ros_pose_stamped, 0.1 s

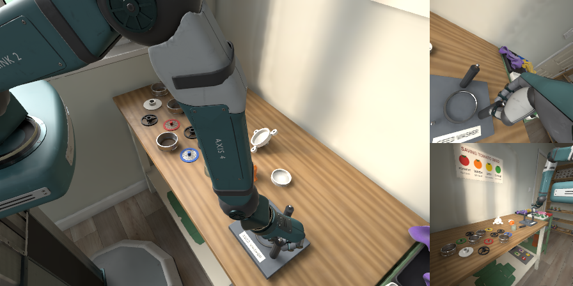R 514 -279 101, 1 0 -100, 84 -55 1, 11, tips 21 31 123, 21 58 125, 5 57 125. Camera 259 -436 718, 30 62 -72, 90 -43 0
pose: {position: {x: 0.5139, y: -0.2794, z: 0.1009}, orientation: {x: 0.880, y: 0.475, z: 0.002, w: 0.003}}
gripper: {position: 0.0112}
thumb: {thumb_x: 0.0207, thumb_y: 0.0315, thumb_z: 0.1234}
index: {index_x: 0.0211, index_y: 0.0582, index_z: 0.1249}
middle: {middle_x: 0.0054, middle_y: 0.0572, middle_z: 0.1250}

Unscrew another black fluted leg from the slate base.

pose: {position: {x: 0.5141, y: -0.2779, z: 0.0993}, orientation: {x: 0.865, y: 0.502, z: -0.016, w: 0.011}}
gripper: {position: 0.0000}
thumb: {thumb_x: 0.0186, thumb_y: 0.0734, thumb_z: 0.0994}
index: {index_x: 0.0194, index_y: 0.0281, index_z: 0.1080}
middle: {middle_x: 0.0052, middle_y: 0.0430, middle_z: 0.1170}
